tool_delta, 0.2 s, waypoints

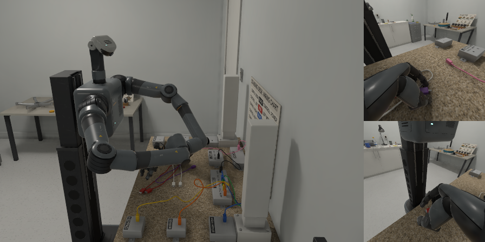R -167 675 1159, -41 85 -34, -51 10 86, 11, tips 17 27 123, 25 66 125, 6 44 75, -13 40 66. L 10 794 1518, 26 85 47, 93 -9 -34, 11, tips 17 -27 124, 25 -65 125, 6 -44 75, -13 -40 67. Base. Camera 808, 0 34 94, 100 0 0

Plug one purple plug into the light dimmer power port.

R500500500t500500500i500500500m500500500r500500499 L495499499500500500499t499500500i500500500m500501500r500500500 B500500500
